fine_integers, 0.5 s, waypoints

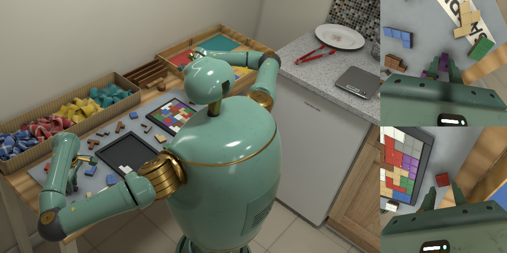R 492 -390 47, 0 0 -100, 62 -79 0, 39. L 450 319 32, 0 0 -100, -52 85 0, 24. Base. Camera -439 812 1215, 46 -59 -67, -73 -67 9
49168,-39038,4727,29689,10250,44,3894,44957,31869,3206,-8487,30239,15,2437,0,0,0

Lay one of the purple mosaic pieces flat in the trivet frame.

49171,-39049,4715,29690,10249,43,3894,44973,31891,3062,-8484,30230,19,2137,19,16,-3
